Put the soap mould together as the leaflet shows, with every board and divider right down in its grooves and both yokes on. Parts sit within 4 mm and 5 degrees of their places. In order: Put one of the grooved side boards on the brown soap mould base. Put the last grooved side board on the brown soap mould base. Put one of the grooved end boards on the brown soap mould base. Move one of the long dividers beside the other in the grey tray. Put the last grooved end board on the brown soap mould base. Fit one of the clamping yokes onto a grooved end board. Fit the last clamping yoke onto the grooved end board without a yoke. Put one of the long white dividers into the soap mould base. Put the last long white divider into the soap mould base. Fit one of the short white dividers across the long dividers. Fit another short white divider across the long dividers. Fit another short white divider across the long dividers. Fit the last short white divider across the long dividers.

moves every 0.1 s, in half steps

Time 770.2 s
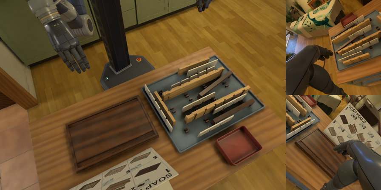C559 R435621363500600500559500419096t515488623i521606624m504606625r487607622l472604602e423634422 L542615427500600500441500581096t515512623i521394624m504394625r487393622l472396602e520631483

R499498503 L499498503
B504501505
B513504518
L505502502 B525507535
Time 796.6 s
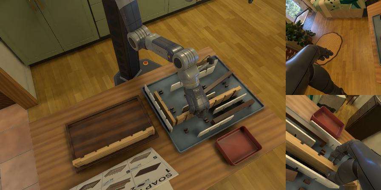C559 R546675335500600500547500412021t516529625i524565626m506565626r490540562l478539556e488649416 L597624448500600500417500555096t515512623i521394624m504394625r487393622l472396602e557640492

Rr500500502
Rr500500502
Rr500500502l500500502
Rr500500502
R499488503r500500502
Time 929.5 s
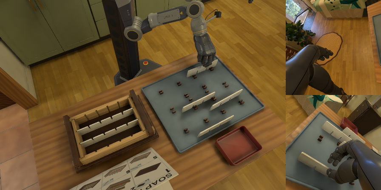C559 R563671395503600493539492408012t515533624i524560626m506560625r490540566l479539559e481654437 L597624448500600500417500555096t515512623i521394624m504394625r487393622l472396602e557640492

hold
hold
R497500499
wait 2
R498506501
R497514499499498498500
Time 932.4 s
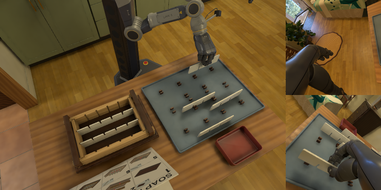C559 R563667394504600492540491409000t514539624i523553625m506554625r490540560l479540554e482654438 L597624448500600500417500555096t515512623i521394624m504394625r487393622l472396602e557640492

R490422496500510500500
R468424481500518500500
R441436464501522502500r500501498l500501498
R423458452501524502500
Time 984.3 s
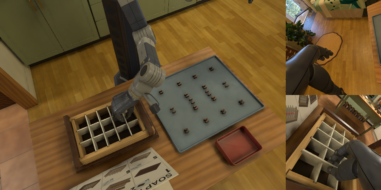C559 R472671326493600496406492466000t516539624i524552626m507554625r490543556l478541551e494645412 L597624447500600500417500555096t515512623i521394624m504394625r487393622l472396602e557640492

R499510503
R501508502
R501508502
hold
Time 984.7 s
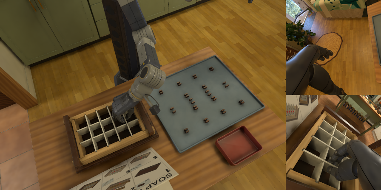C559 R472672325493600496406492466000t516539624i524552626m507554625r490543556l478541551e493646412 L597624448500600500417500555096t515512623i521394624m504394625r487393622l472396602e557640492

R500504504
hold
hold
R499498503500500500500
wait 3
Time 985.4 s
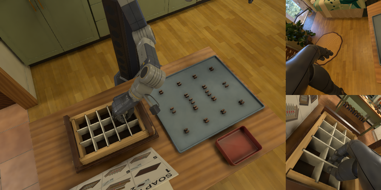C559 R472672325493600496406492466000t516539624i524552626m507554625r490543556l478541551e493646412 L597624448500600500417500555096t515512623i521394624m504394625r487393622l472396602e557640492

Rt504518493
Rt502509497i498494498m499496498
Rt500499500i500501500m500501500
Rt500498500i500502500m500502500
Rt500497500i500503500m500503500
Rt500497500i500504500m500503500
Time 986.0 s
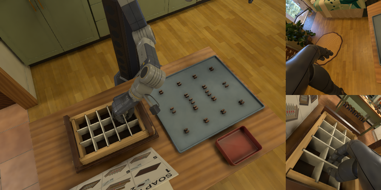C559 R472672325493600496406492466005t516536624i524555626m507557625r490543556l478541551e493646412 L597624448500600500417500555096t515512623i521394624m504394625r487393622l472396602e557640492

Rt500495500i500507500m500505500r500498502l500499501
Rt500497500i500505500r500499504l500499503
Rr500497505l501497504
Rr500499506l501499505
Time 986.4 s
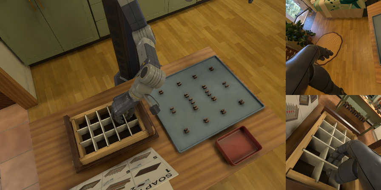C559 R472672325493600496406492466013t516533624i524561626m507561625r490540560l478539554e493646412 L597624448500600500417500555096t515512623i521394624m504394625r487393622l472396602e557640492

hold
Rr500500504l500500503
hold
Rr500500502l500500502
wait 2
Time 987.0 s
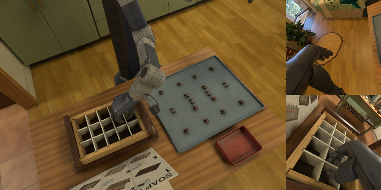C559 R472672325493600496406492466013t516533624i524561626m507561625r490540566l478539559e493646412 L597624448500600500417500555096t515512623i521394624m504394625r487393622l472396602e557640492

R499488503t499492500i500509500m500508500
R499472503
R499448503
R499426503501500497500t500497500
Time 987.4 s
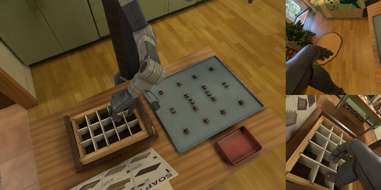C559 R472664325493600496406492466029t515525624i524569626m507569625r490540566l478539559e494645411 L597624447500600500417500555096t515512623i521394624m504394625r487393622l472396602e557640492

R502410504
R504402509503500497500
R504400516503500497500
R507402521503500497500e540460470
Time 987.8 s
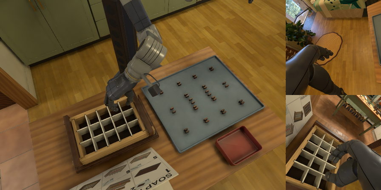C559 R473643328496600497406495466030t515525624i524570626m507569625r490540566l478539559e499639403 L597624447500600500417500555096t515512623i521394624m504394625r487393622l472396602e557640492

R511406532503500497500e558450484
R520412542502500495500e571444498
R524428553e569450514
R529448564503500497500e563462530
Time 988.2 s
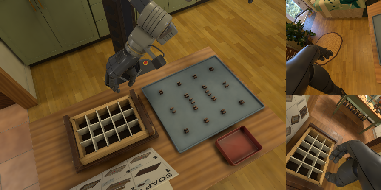C559 R478626337499600499406499466030t515525624i524570626m507569625r490540566l478539559e513628403 L597624448500600500417500555096t515512623i521394624m504394625r487393622l472396602e556640493

R527468558e550472537
R520484543e537482536
R511496526e522490526
hold
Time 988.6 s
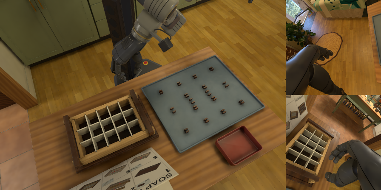C559 R482623345500600499406500466030t515525624i524570626m507569625r490540566l478539559e522624410 L597624448500600500417500555096t515512623i521394624m504394625r487393622l472396602e557640492

R499500503
hold
hold
hold
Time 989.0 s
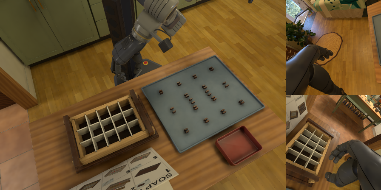C559 R482623345500600500406500466030t515525624i524570626m507569625r490540566l478539559e522624410 L597624448500600500417500555096t515512623i521394624m504394625r487393622l472396602e557640492

hold
hold
hold
hold
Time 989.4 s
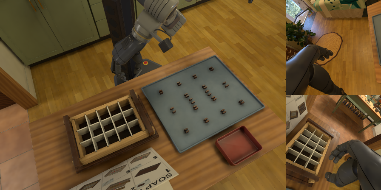C559 R482623345500600500406500466030t515525624i524570626m507569625r490540566l478539559e522624410 L597624448500600500417500555096t515512623i521394624m504394625r487393622l472396602e557640492

done
